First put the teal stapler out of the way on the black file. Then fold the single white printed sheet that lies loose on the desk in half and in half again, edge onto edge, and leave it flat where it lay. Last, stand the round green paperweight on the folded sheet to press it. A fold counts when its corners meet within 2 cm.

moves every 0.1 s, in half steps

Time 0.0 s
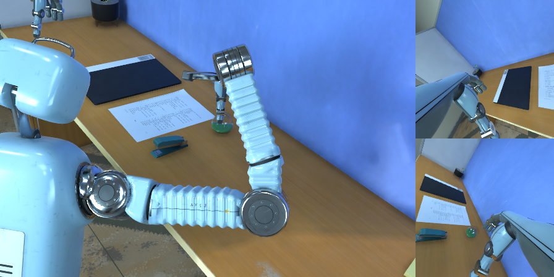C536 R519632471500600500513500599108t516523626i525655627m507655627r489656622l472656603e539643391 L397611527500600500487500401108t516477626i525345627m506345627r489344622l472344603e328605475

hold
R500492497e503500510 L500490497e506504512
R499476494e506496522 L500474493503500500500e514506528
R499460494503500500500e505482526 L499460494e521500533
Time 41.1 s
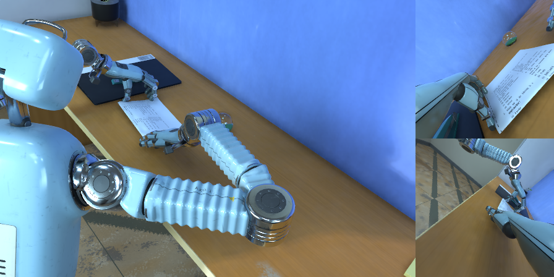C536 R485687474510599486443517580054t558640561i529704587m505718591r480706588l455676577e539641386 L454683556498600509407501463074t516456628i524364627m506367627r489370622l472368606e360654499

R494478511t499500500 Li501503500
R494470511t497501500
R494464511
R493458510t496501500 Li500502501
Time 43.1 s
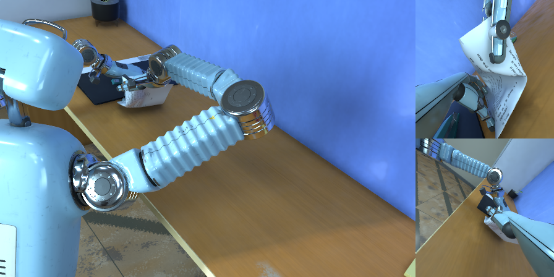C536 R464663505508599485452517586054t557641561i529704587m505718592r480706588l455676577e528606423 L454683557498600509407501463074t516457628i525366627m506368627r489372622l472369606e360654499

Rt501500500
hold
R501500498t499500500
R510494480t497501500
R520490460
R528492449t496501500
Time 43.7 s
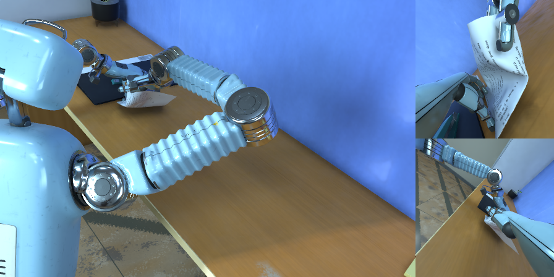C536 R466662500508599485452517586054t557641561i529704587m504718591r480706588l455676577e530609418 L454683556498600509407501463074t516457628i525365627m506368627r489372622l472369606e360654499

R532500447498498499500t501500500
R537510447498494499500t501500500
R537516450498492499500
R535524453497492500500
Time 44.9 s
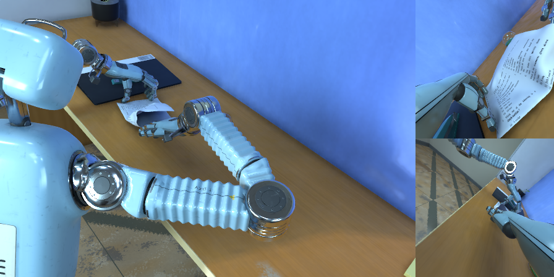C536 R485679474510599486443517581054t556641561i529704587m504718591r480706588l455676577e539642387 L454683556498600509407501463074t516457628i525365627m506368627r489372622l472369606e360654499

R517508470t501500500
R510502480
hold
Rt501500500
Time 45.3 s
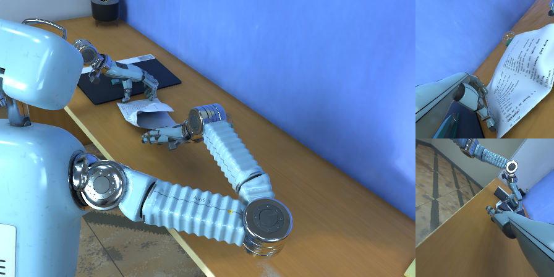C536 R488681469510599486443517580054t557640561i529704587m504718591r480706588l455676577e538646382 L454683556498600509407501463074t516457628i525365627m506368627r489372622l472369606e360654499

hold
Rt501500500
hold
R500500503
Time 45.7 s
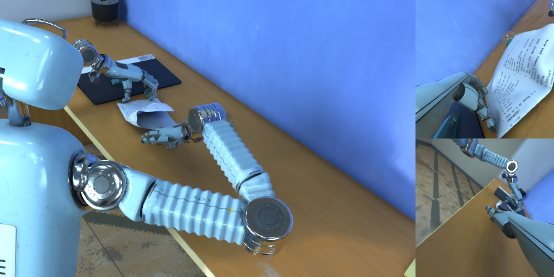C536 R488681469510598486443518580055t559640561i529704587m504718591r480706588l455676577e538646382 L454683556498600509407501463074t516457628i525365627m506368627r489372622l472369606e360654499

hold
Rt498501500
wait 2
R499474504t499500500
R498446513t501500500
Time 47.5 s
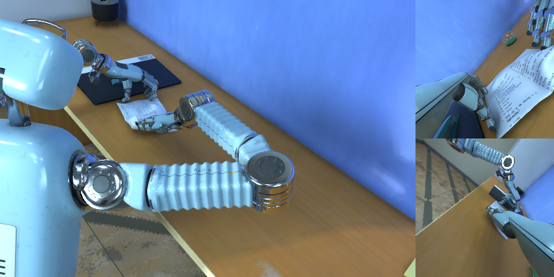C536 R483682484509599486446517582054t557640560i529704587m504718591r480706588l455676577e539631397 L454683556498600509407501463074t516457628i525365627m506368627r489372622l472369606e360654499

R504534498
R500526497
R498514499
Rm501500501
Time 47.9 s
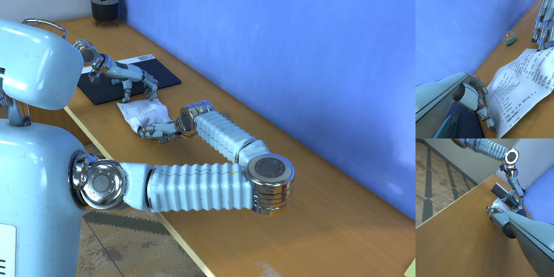C536 R483687483509599486446517582054t557640560i529704587m503718590r480706588l455676577e539631396 L454683556498600509407501463074t516457628i525365627m506368627r489372622l472369606e360654499

R500502500498498499500m502499502
hold
Rm502498503
hold
R504502498m502498503 L498506499499498502500
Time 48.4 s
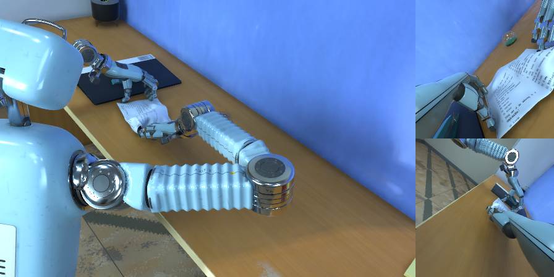C536 R483687484509599486445516582054t557640560i529704587m504718590r480706588l455676577e539631396 L454683556498600509407501463074t516457628i525365627m506368627r489372622l472369606e360654499

R511502496498496499500 L500506497499494502500
R519502494m502498504 L498506496499490502500
R525500493498494499500 L499506494499488502500
R528500496498494499500m502498505 L499506494500486503500
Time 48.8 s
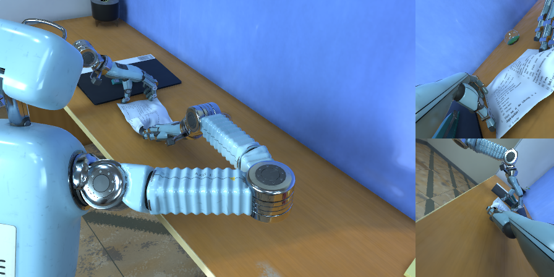C536 R487687482509599487443516581054t557640560i529704587m505719590r480706588l455676577e539634393 L454683556498600508409501458074t515457627i525366627m506368627r489372622l472369606e359654499

R528502499498494499500 L501506496500486503500
R524502501498494499500m501497504 L500506497499488502500
R519500504498496499500 L500506497499490502500
R512502504m500497505 L498506499499492502500
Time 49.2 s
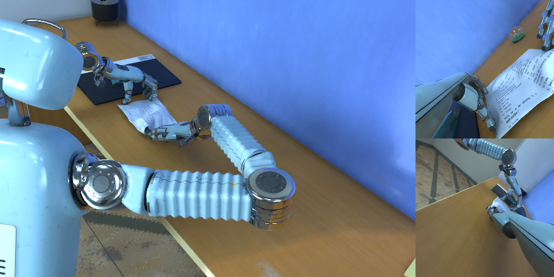C536 R492687483509599487440516578054t557640560i529704587m506718591r480706588l455676577e539636392 L454683555497600509413501451073t515457627i525366627m506368627r489372622l472369606e358654499

R504502501
hold
Rm499497504
L497502500
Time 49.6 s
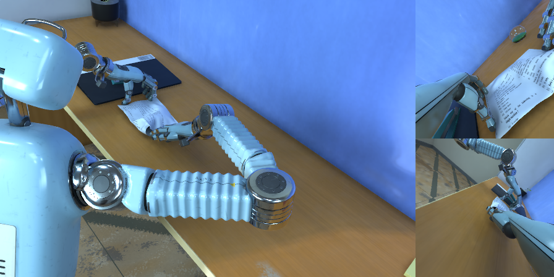C536 R493687483509599487440516578054t557640560i529704587m505718592r480706588l455676577e539636392 L454683555497600508414501449073t515457627i525366627m506368627r489372622l472369606e358654499

L497478498e498480503
Re499488504 L493452492500500503500e495466504
L475448469502500507500e476466499
Rm499498504 L457464443503498512500e455472494
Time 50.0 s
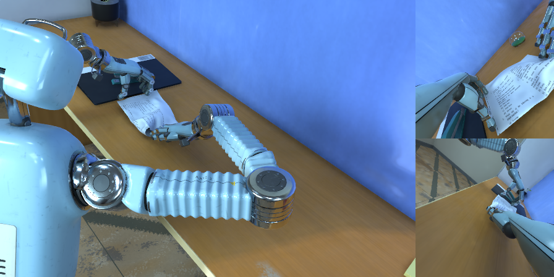C536 R493687483509599487440516578054t557640560i529704587m505718591r480706588l455676577e539635391 L450675550493599509414499449073t516457628i525367628m506368627r489372622l472369606e356649499

L445484427505496516500t500507499i500491500m500490500r500486500l500485500e441478489
L440496420505498516500
L459500447502500511500r500488500
Rm499498504 L486500482499500504500
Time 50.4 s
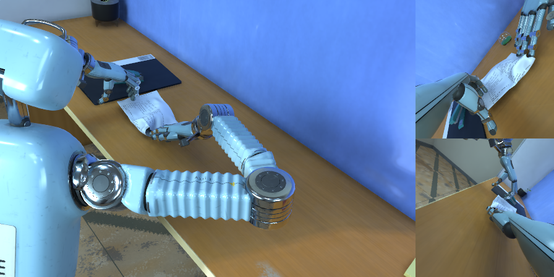C536 R493687483509599488440516578054t557640560i529704587m504717592r480706588l455676577e539636391 L440673538485598514415494448088t516463627i525358628m506359627r489359622l472354606e344645496

hold
L500500500499500502500
R500502500497500498500
hold
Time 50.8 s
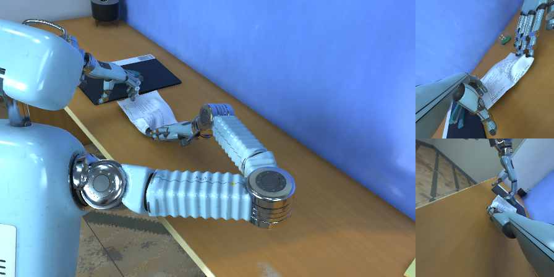C536 R493687483510599488440516578054t557640560i529704587m504718592r480706588l455676577e539636392 L440674537483598513415493447089t516464627i525358628m506358627r489357623l472354606e344645497

Rm500498503
R500500500500500500500
hold
hold
hold
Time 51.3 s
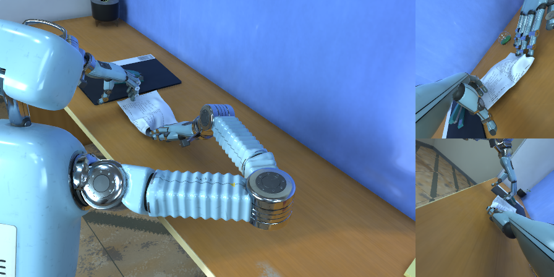C536 R493687483509599488439515578054t557640560i529704587m504717593r480706588l455676577e539636391 L440674537483598513415492448089t516464627i525358628m506358627r489357623l472354606e344645497

Rm500499501
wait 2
Rm500500501
Rm500500501 L489500484500500503500
Rm500500501 L466500452504498508500
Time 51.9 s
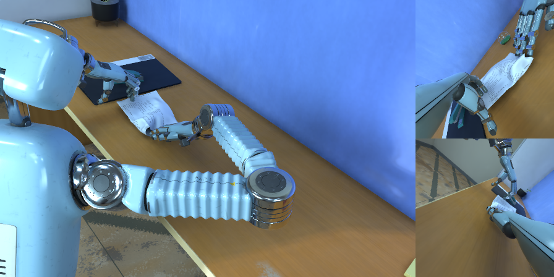C536 R493687483509599488440515578054t557640560i529704587m504718592r480706588l455676577e539636391 L439674536483598513415492448089t516464627i525358628m506358627r489357623l472354606e344645496

Rm500499501 L445500427506496515500
L438500416507496518500
Rm500499500 L441502422505498516500
L452502437502498514500
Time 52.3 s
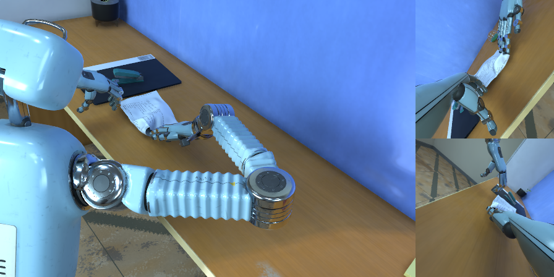C536 R493687483509599488440515578054t557640560i529704587m504717592r480706588l455676577e539636392 L428674522473595518418487445089t516464627i525358628m506358627r489357623l472354606e334641492

L467502458500498510500
L484500481500500507500
L496500495
Rm500501500
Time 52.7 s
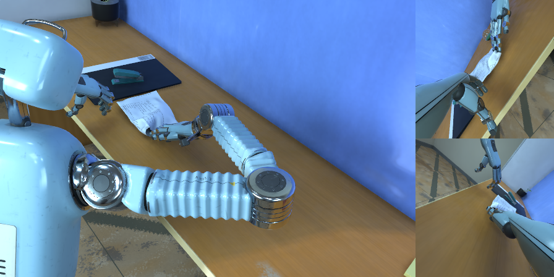C536 R493687483509599488440516578054t557640560i529704587m504717592r480706588l455676577e539636392 L422674515468593519419483444089t516464627i525358628m506358627r489357623l472354606e332640491

hold
Lt504499501i500497499m500499500
Lt529484500i501483496m500491500r500496500
Lt555454485i502462485m500463497r498482498l497494497
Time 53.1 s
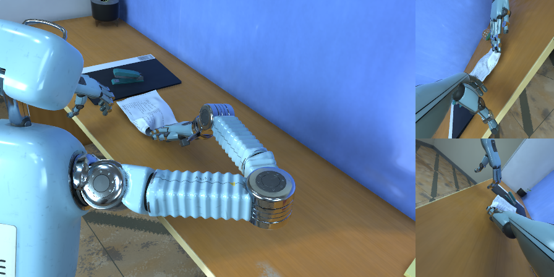C536 R493687483510599488440516578054t557640560i529704587m504718591r480706588l455676577e539636392 L422674515467593519419483444090t525460628i525352626m506356627r489356623l472354606e332640491

Lt555429460i503453474m499440481r495459488l493490493
Lt522421441i503459465m498441468r493450475l488480484
Rm500499500 Lt487439448i501482482m498464470r494464476l487477475
Lt479468472i501491487m499486482r497482482
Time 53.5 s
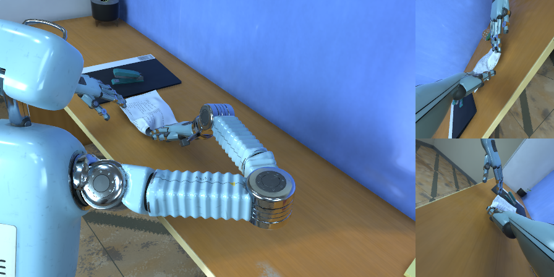C536 R493687483510599488440516578054t557640560i529704587m504718591r480706588l455676577e539636392 L422674515467593519419483444062t575372571i529300593m505286599r482303601l460333589e332640491

Lt485489492i500496494m500496493r498491488
Lt492496497r499494491l498497495
L504510501495498496500
L515530504487498490500
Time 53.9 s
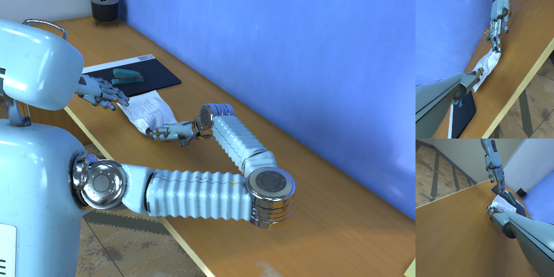C536 R493687483510599488440516578054t557640560i529704587m504717591r480706588l455676577e539636392 L422674515468593517419483444054t558360561i529296587m504283592r480294588l455325577e332640491

L521544505484498488500
L515546504489498492500
L506540502495498496500e497520498
L500532500
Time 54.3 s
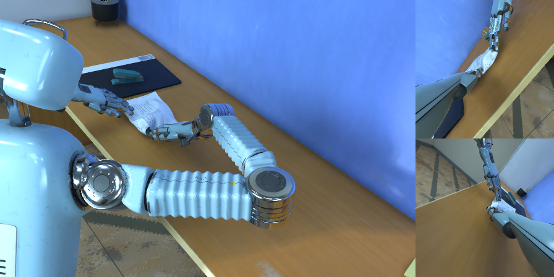C536 R493687483510599488440516578054t557640560i529704587m504717591r480706588l455676577e539636392 L426684515473596508419482444053t557360560i529296587m504283592r480293587l455324576e332647491

R497492498500504500500 L500522500
R490476497500510500500m500500501
R486462495500512500500
R486452492500512500500
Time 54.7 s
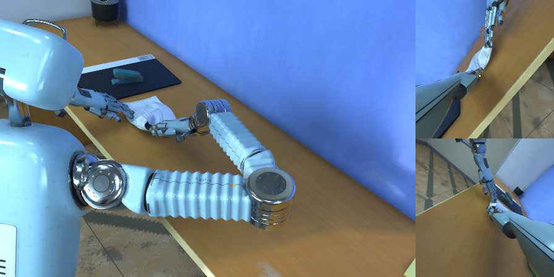C536 R491683483509599487444515582054t557640560i529704587m504718592r480706588l455676577e539636391 L426687515474596508419483444054t557360560i529296587m504282592r480293587l455324576e332648491

R488446489
R492438487
R494438485
R496446489
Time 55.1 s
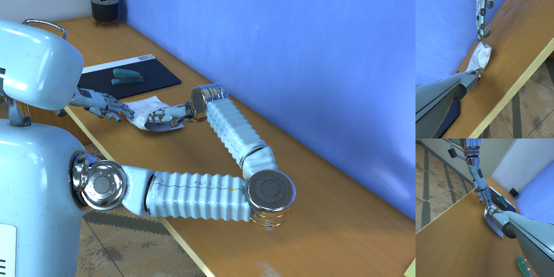C536 R489670480508599487447515583054t557640560i529704587m504718592r480706588l455676577e539636391 L426687515474596508419483444054t557360560i529296587m504282592r480293587l455324576e332648491

R498464493
R498482496
hold
hold
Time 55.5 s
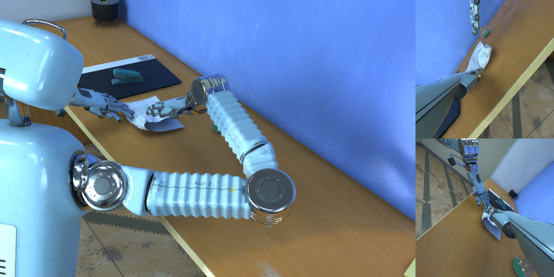C536 R489665479508599487447515583054t557640560i529704587m504718592r480706588l455676577e539636392 L426687515474596508419483444054t557360560i529296587m504282592r480293587l455324576e332648491

hold
hold
hold
hold
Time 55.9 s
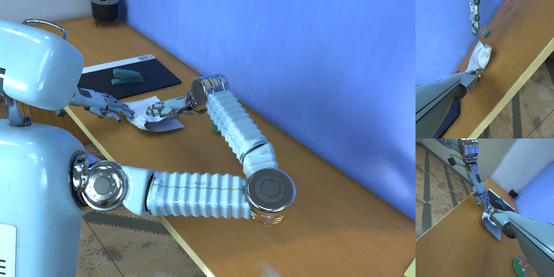C536 R489665479508599487447516583054t557640560i529704587m504718592r480706588l455676577e539636392 L426687515474596508419483444054t557360560i529296587m504282592r480293587l455324576e332648491

hold
hold
R502510477492502511500 L498502499503500502500
R504520458485504524500e497530460 L500502500508502506500
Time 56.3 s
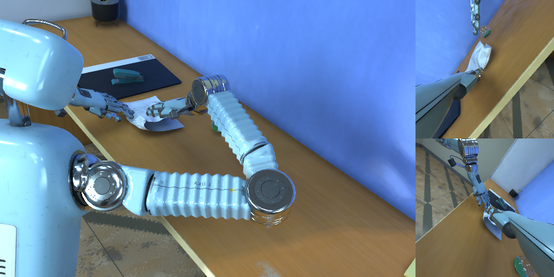C536 R489665478507599486447516583054t557640560i529704587m504718592r480706588l455676577e539637390 L426687515474596509419483444054t557360560i529296587m504282592r480293587l455324576e332648491

R502534457486504522500 L500502500510502507500
R497546468489504514500 L498502499508502506500
R490560480494502508500 L498502499505502504500i501500500
R487566490 L500502500
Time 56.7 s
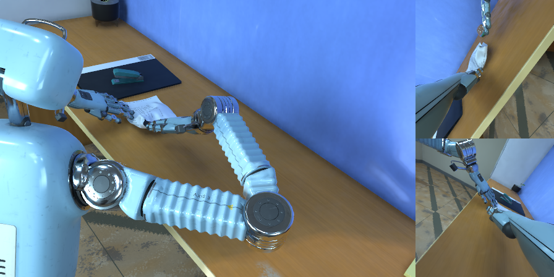C536 R487676469492597477447516583054t557640560i529704587m504718592r480706588l455676577e538644382 L426687516470594516419483444054t557360560i529296587m504282591r480293587l455324576e333648492

R485558506
R484542518
R481522529
R481506533
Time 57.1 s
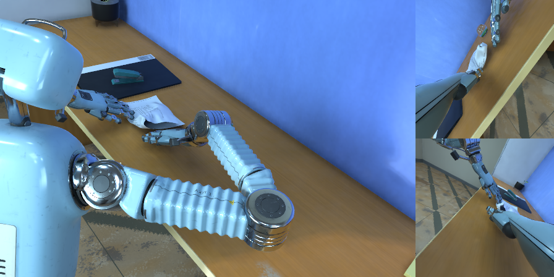C536 R484686473492597476447516583054t557640560i529704587m504717592r480706588l455676577e539642385 L426688516470594516419483444054t557360560i529296586m504282591r480293587l455324576e333648492

R479494535500502500500 Li501500501
R479486532
R481474529503502500500 Li501501502
R485464524
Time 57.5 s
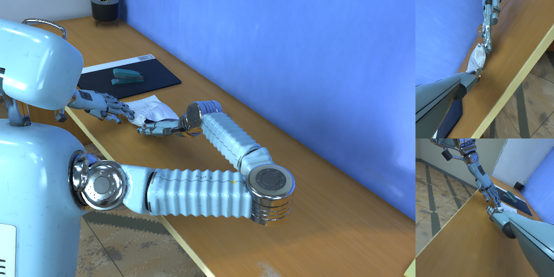C536 R480683480492597476448516584054t557640560i529704587m504717592r480706588l455676577e540635394 L426688516470594516419484444054t557360560i529295586m505282591r480293587l455324576e333648492

R486456519
R486456519500502500500
R483458522
R483464527
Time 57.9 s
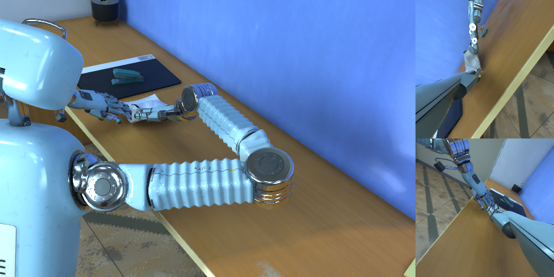C536 R477675484492597476449516584054t557640560i529704587m504717592r480706588l455676577e539629400 L426687516470594516419484444054t557360560i529295586m505282591r480293587l455324576e333648492

R480468530502502501500 Li500502503
R481476529m500501499
R488486516
R496496505
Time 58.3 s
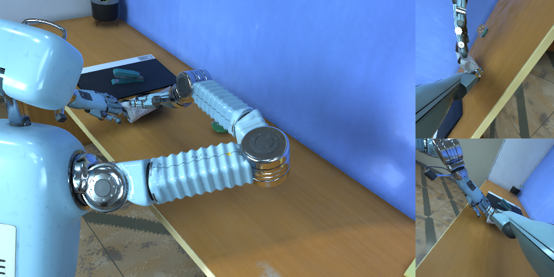C536 R473668490492597477449516585054t557640560i529704587m505718591r480706588l455676577e537622407 L426688516470594516419484444054t557360560i529296587m505282592r480293587l455324576e333648492

R500500500
Li501501502
R502502497
R510512483
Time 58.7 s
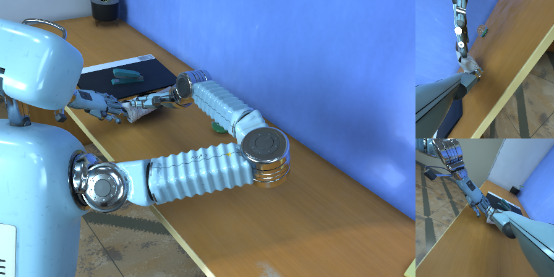C536 R473669489491597477449516585054t557640560i529704587m504718591r480706588l455676577e537623406 L426688516470594516419484444054t557360560i529296587m505282592r480293587l455324576e333648492

R519522471500498500500 Li502502503
R522532467
R522538467e504532461
R523530462498498499500e505536454
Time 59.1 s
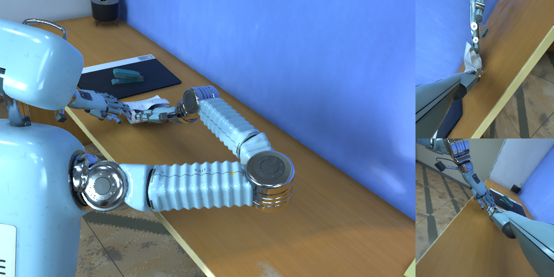C536 R478676482491597477449515584054t557640560i529704587m504718591r480706588l455676577e539631398 L426687516471594516419484444053t557360560i529296587m505282592r480293587l455324576e333648492

R527520457
R530512453500498500500
R533506452 Li501501502
R537494463501498496500
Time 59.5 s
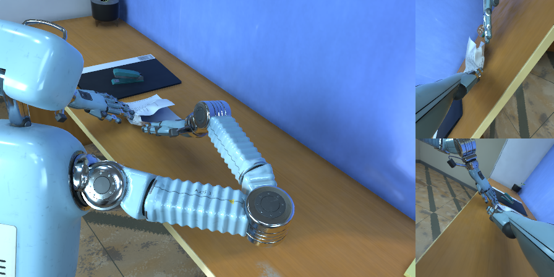C536 R485679472492597478448515584054t557640560i529704587m504718591r480706588l455676577e539643386 L426687516470594516419484444054t557360560i529296587m505282592r480293587l455324576e333648492

R545480479503496490500
R554464500506496485500
R555454516511496481500
R547458520510496483500
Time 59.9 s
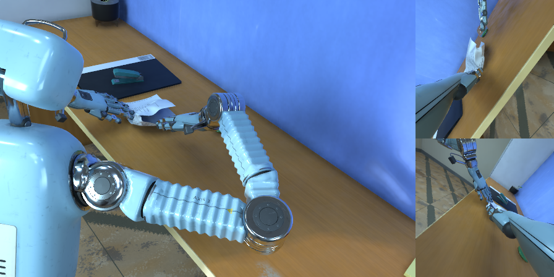C536 R497671473504599485447515584054t557640560i529704587m504718591r480706588l455676577e538646383 L426687516470594516419484444054t557360560i529296587m505282592r480293587l455324576e333648492

R534466518507498488500
R518482509503498492500
hold
R500498500
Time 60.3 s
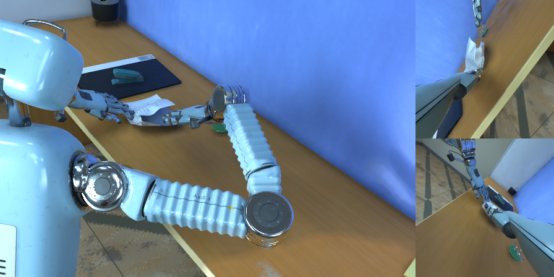C536 R501668475508599487447515583054t557640560i529704587m504718591r480706588l455676577e539644385 L426687516470594516419484444054t557360560i529296587m505282592r480293587l455324576e333648492

hold
hold
hold
hold
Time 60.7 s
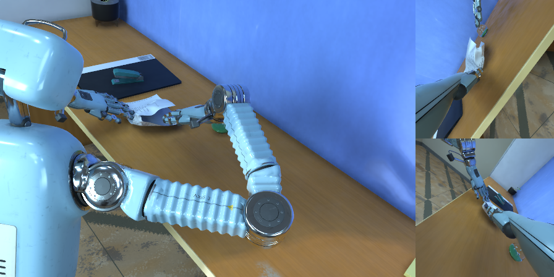C536 R501668475508599487447516583054t557640560i529704587m504718591r480706588l455676577e539644385 L426687516470594516419484444054t557360560i529296587m505282592r480293587l455324576e333648492

R498482516507500488500
R497466535515502476500
R490468550514500478500
R488482560509500484500
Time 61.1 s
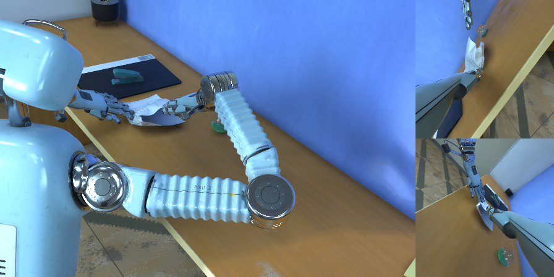C536 R500662482521598494449516585054t557640560i529704587m504718591r480706588l455676577e539638391 L426687516470594516419484444054t557360560i529296587m505282592r480293587l455324576e333648492

R485500564506500492500
R483516560
R494534538e497474518
R508548513e499498494
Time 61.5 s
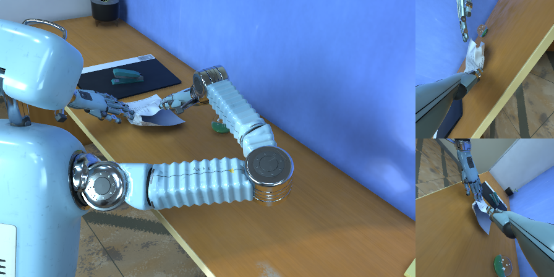C536 R498667494524597496450517585054t557640560i529704587m504718591r480706588l455676577e539629399 L426687516470594516419484444054t557360560i530296587m505282592r480293587l455324576e333648492

R520552500
R526550499
R526548499
R523546499
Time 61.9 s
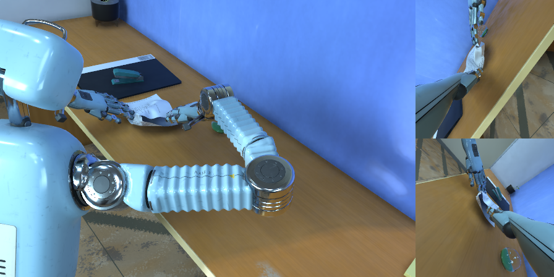C536 R503678494524597496450516585054t557640560i529704587m504718591r480706588l455676577e539632396 L426688516470594516419484444054t557360560i529296587m505282592r480293587l455324576e333648492

R516544502 Li500501502
R509542502
R504536501
R501528498
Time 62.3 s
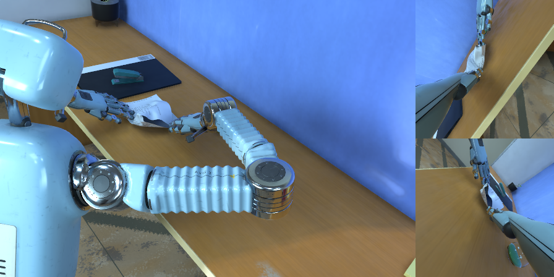C536 R505686494524597496450516585054t557640560i529704587m504718591r480706588l455676577e539633395 L426688516470594516418484444054t557360560i529296587m505282592r480293587l455324576e333648492

R500516500
hold
Li501502502
Rm500499500
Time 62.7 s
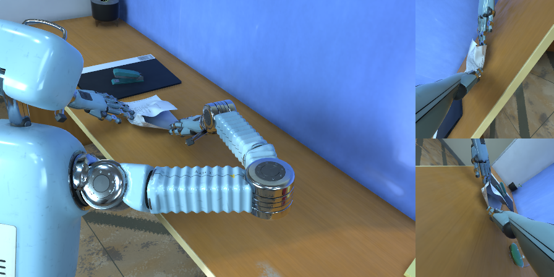C536 R505688494524597496450516585054t557640560i529704587m504718591r480706588l455676577e539633395 L426688516470594516418484444054t557360560i529296587m505282592r480293587l455324576e333648492

hold
hold
Li501501503
hold
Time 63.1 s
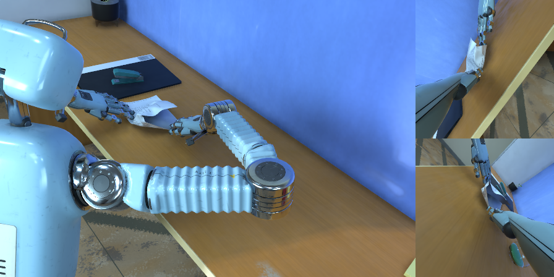C536 R505688494524597496450516585054t557640560i529704587m504717591r480706588l455676577e539633395 L426688516470594516419484444054t557360560i529296587m505282592r480293587l455324576e333648492

hold
hold
hold
hold
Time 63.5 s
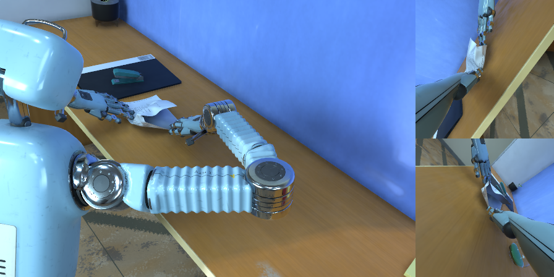C536 R505688494524597496450516585054t557640560i529704587m504717591r480706588l455676577e539633395 L426687516470594516418484444054t557360560i529296587m505282592r480293587l455324576e333648492

hold
hold
hold
hold
